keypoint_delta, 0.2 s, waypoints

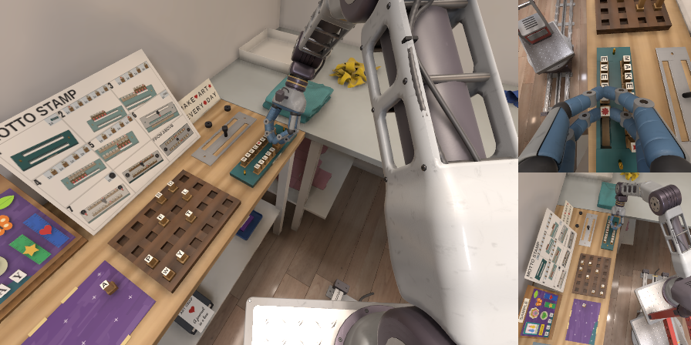R 50 521 533, -32 82 -47, -83 0 56, 0, tips 18 -6 145, 18 4 146, -18 13 146, -18 -11 146. Base. Head 2 52. Camera 578, 0 79 61, 100 0 0

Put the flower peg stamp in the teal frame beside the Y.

R498507499501498495494498501t500514492i500478487m500477489r500523489 B500500500 E501500
